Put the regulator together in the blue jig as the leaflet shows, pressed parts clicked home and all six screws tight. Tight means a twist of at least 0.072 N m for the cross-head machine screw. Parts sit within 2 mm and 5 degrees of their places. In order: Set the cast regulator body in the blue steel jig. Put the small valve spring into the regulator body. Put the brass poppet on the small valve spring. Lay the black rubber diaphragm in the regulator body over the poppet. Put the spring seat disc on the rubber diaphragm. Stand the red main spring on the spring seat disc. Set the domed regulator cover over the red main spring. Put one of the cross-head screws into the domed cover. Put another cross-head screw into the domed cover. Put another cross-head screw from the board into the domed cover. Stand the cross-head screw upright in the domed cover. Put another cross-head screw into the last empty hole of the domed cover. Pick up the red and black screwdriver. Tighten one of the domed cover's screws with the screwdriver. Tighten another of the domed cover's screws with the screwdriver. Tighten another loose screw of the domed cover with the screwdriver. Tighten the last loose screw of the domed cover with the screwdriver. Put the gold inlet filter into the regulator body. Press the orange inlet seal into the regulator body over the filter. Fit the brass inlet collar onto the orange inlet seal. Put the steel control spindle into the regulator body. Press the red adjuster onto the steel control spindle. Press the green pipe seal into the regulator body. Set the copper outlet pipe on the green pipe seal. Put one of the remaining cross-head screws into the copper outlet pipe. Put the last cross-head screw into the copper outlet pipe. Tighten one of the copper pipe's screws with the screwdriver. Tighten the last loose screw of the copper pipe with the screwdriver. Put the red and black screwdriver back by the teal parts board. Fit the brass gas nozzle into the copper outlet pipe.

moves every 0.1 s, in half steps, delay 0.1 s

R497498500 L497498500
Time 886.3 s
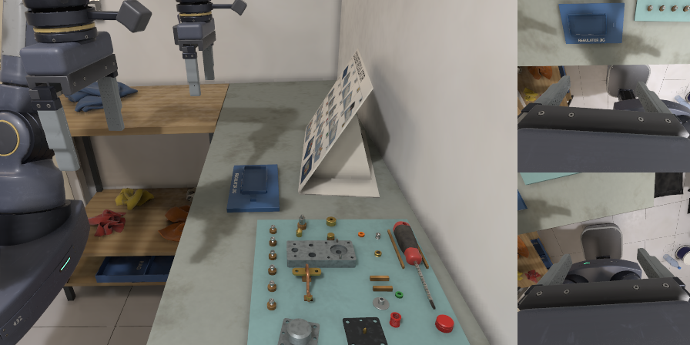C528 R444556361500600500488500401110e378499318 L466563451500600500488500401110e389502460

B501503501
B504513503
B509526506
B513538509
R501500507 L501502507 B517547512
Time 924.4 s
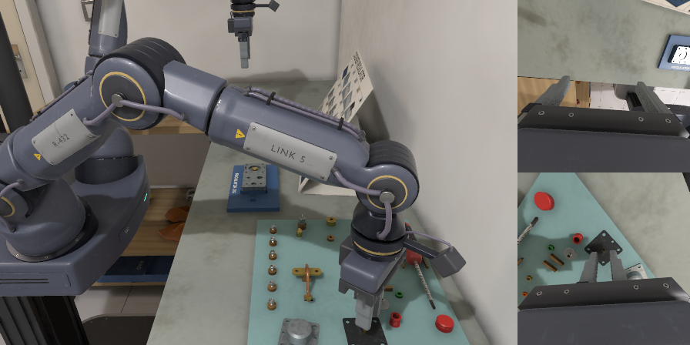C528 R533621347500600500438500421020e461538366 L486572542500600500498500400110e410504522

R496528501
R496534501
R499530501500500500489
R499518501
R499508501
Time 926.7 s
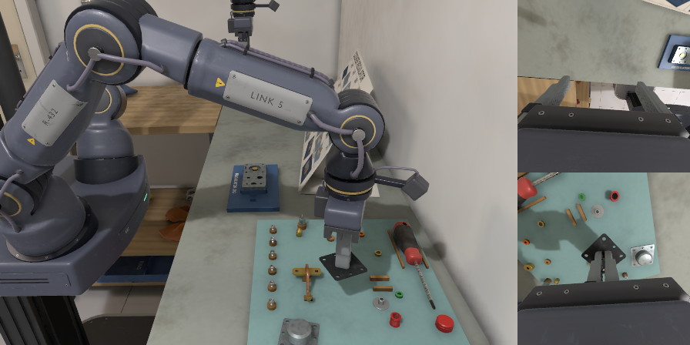C528 R525611371500600500474500403004e451522375 L486572542500600500498500400110e410504522

R460498613501464501500
R460498613501464501500
R460498613500464500500
R460498610500464500500
R461498609500466500500
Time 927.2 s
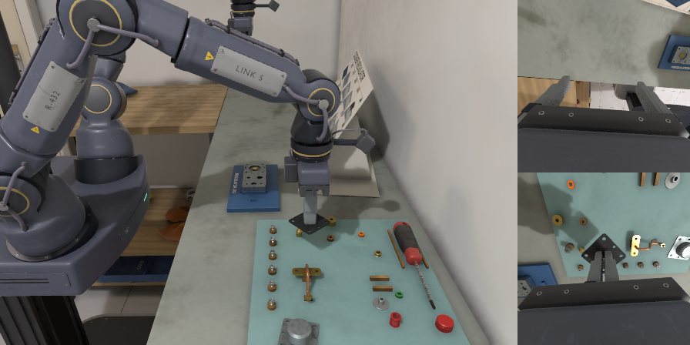C528 R516611397500600500503500400004e447517382 L486572542500600500498500400110e410504522

R460500613501464501500
R461500609501466501500
R461498609501464499500
R460498613501464499500
R461498609500464500500
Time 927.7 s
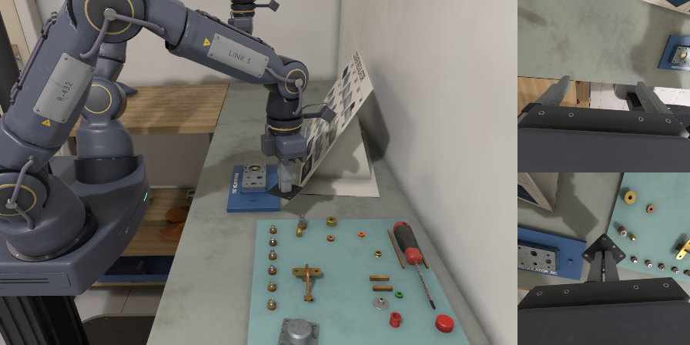C528 R507611426500600500534500406004e446515393 L486572542500600500498500400110e410504522

R461500609500464500500
R461500609500464500500
R461500611503464500500
R464502606503466500500
R465512596500466500500
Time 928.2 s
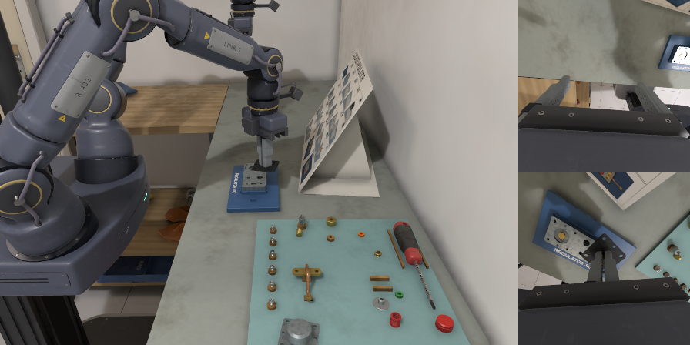C528 R496611457500600500564500423004e446519409 L486572542500600500498500400110e410504522

R468524585500470500500
R478534555500482500500
R488536525
R496524507
R497510500501500499500
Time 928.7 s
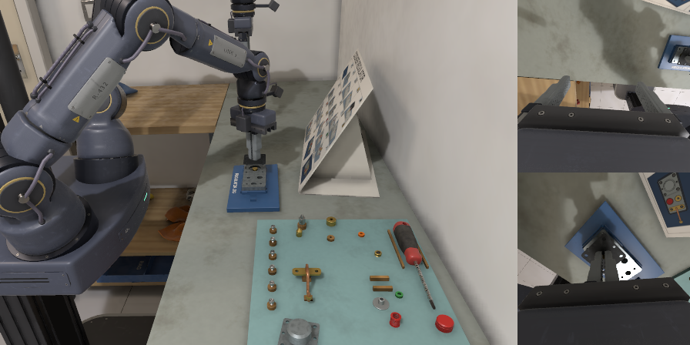C528 R491618473500600499576500436004e448524417 L486572542500600500498500400110e410504522

hold
hold
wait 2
R500502497
R500506497499500501500
R499510496
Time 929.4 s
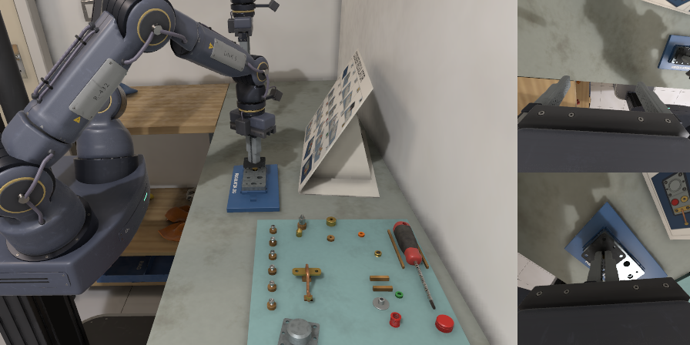C528 R491619473500600500576500436004e448524418 L486572542500600500498500400110e410504522

R497510497
R497510497
R499508499
R499508499
R499508499
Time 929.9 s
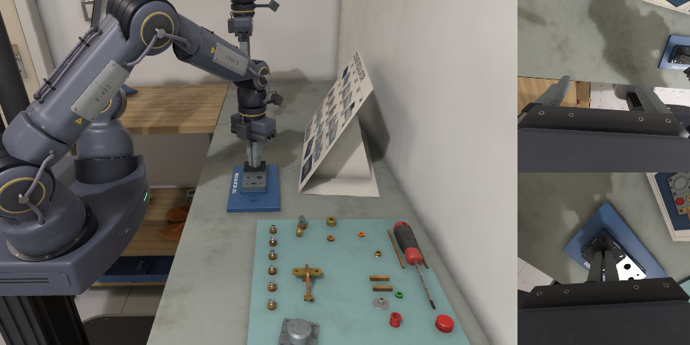C528 R491622473500600499576500436004e449525419 L486572542500600500498500400110e410504522

hold
hold
R499500499500500500514
R499500499500500500507
hold
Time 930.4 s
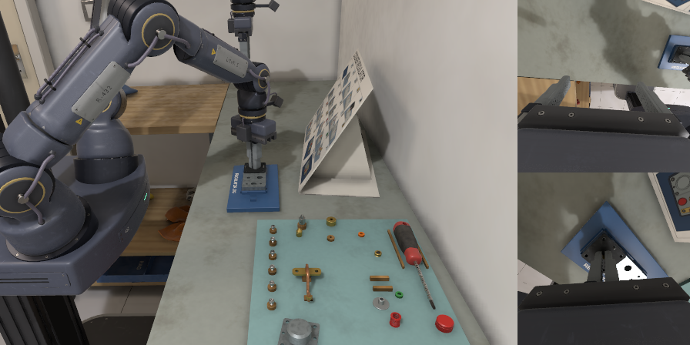C528 R491623473500600499576500436004e449526419 L486572542500600500498500400110e410504522

hold
hold
hold
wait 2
R497482497
R500462494500502500510
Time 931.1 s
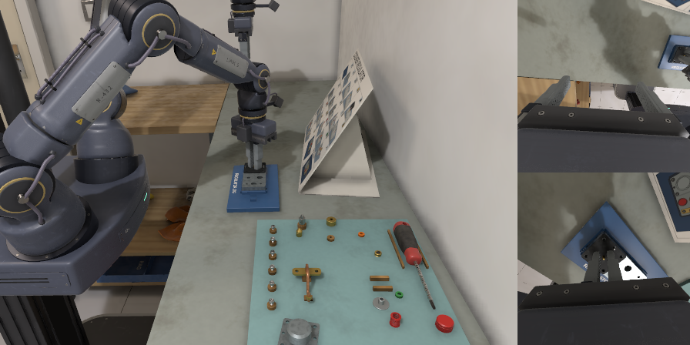C528 R491623473499600499576500436011e449526419 L486572542500600500498500400110e410504522

R512444475501506499500
R522444448500512500500
R535460418500518500500
R540482404500518500500
R546494396500518500500
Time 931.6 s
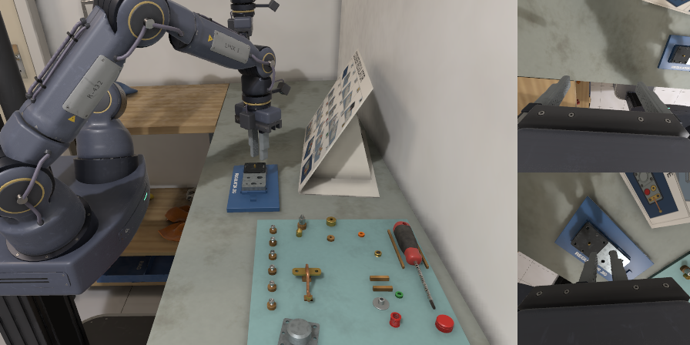C528 R495612464500600499571500430021e447520411 L486572542500600500498500400110e410504522

R546498396500516500500
R546500396500516500500
R547500394500516500500
R547498394500516500500
R547498394500516500500
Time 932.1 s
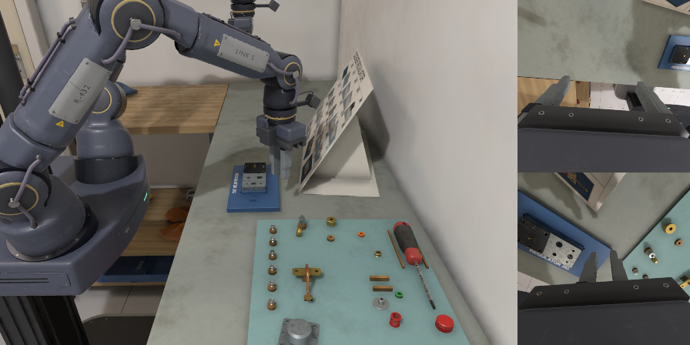C528 R507612437499600500560500420021e449519397 L486572542500600500498500400110e410504522

R546498396500516500500
R546498396499516499500
R546498396499516499500
R546498396501516499500
R547500394501516499500
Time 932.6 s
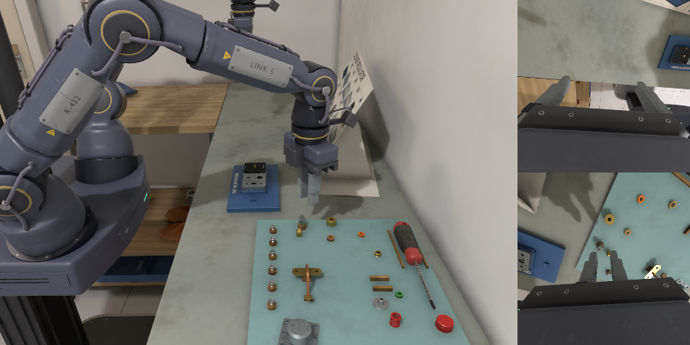C528 R520612411500600500548500412021e452522386 L486572542500600500498500400110e410504522

R546500396500514500500
R546500396499514499500
R545500397499516499500
R546500396499518499500
R545504400500516500500
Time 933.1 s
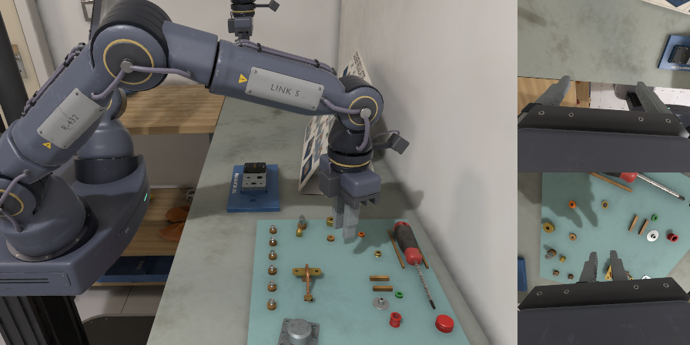C528 R532612384500600500536500407021e458529376 L486572542500600500498500400110e410504522

R543520404500514500500
R537536413500512500500
R523544446499508499500
R509538477
R500522497
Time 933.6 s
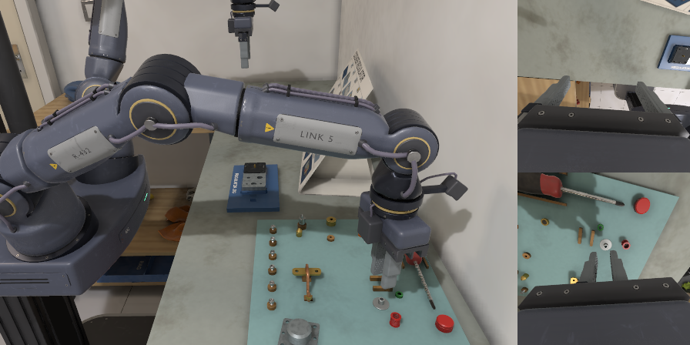C528 R543619362500600500524500403021e466546370 L486572542500600500498500400110e410504522

R497508500
hold
hold
hold
R499512501
R499526501
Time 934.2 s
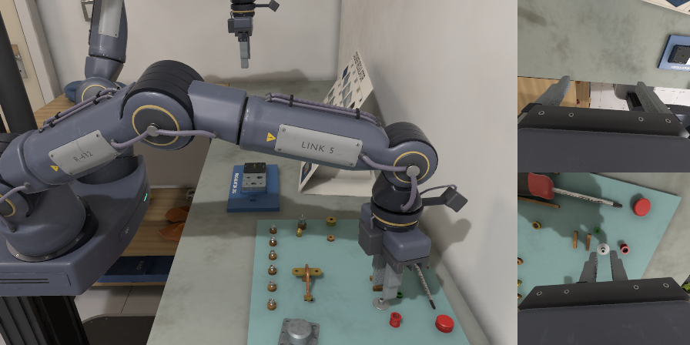C528 R543622361500600499524499403021e466546370 L486572542500600500498500400110e410504522

R497534500
R497530500501500499491
R497518500
R497508500
R499500499500500500500
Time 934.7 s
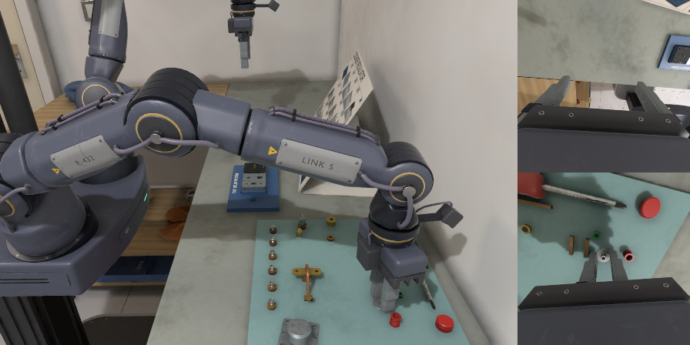C528 R543629362501600500524500403012e467548369 L486572542500600500498500400110e410504522

hold
hold
hold
R499498501500500500488
hold
hold
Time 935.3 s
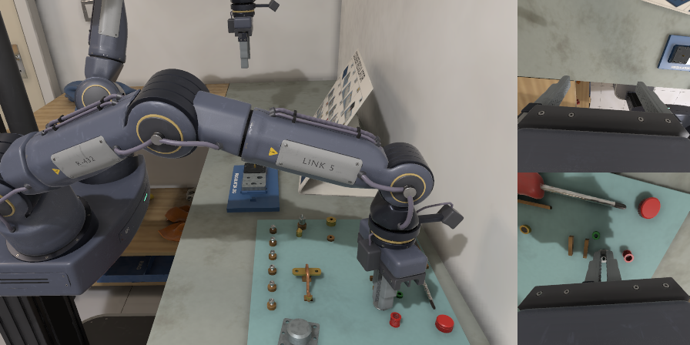C528 R543629361500600500524500403008e467549369 L486572542500600500498500400110e410504522

hold
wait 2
R496480499
R496458501
R493428510
R486414525500498500500
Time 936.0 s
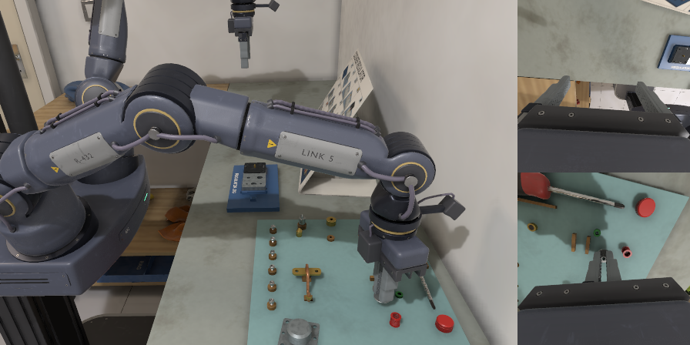C528 R543621362500600500524500403008e466545370 L486572542500600500498500400110e410504522

R471428554500496500500
R458458583500496500500
R451482601500496500500
R450492606501496501500
R450498603501496501500
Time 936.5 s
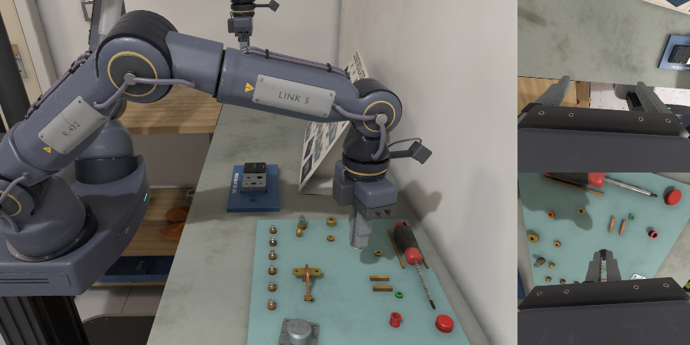C528 R534611380501600500527499404008e459532375 L486572542500600500498500400110e410504522

R448498604
R447498606500498500500
R447498606500496500500
R448500607
R451498604501496501500
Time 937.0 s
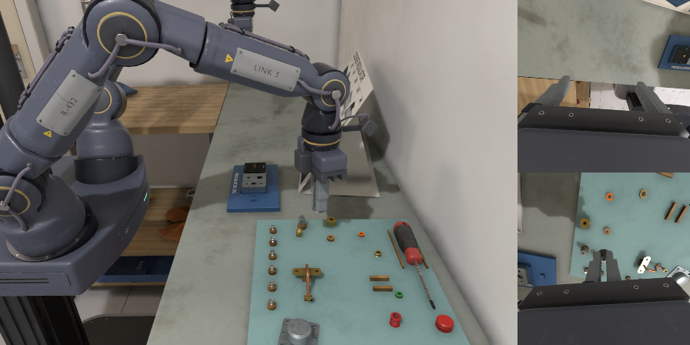C528 R521611407500600500530500405008e453522385 L486572542500600500498500400110e410504522

R451498601
R448498604500496500500
R448498604
R448498604500496500500
R448500604
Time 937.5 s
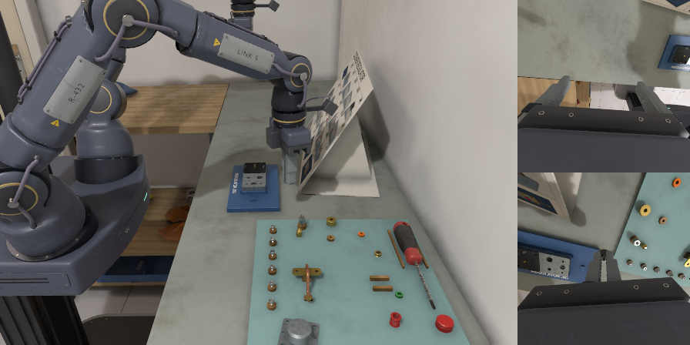C528 R509611434500600499532499405008e449518397 L486572542500600500498500400110e410504522

R448500604503496500500
R448500604
R450500603500496500500
R450512600500496500500
R454522593
